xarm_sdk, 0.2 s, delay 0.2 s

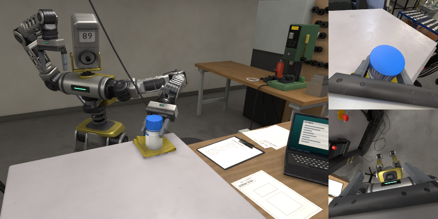R 279 6 229, 0 0 -100, 0 -100 0, 110. L 425 543 71, 86 -5 -50, -6 -100 0, 59. Camera 1149 833 473, -88 -30 -37, -33 94 2
right.set_servo_cartesian([279.4, 6.4, 228.8, -180.0, 0.0, 0.0])
right.set_gripper_position(850)
left.set_servo_cartesian([424.6, 543.0, 70.8, 180.0, -59.9, -3.2])
left.set_gripper_position(458)

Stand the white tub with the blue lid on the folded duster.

right.set_servo_cartesian([279.3, 6.4, 228.8, -179.9, 0.0, 0.0])
left.set_servo_cartesian([424.0, 542.9, 69.8, 180.1, -59.9, -3.3])
left.set_gripper_position(713)
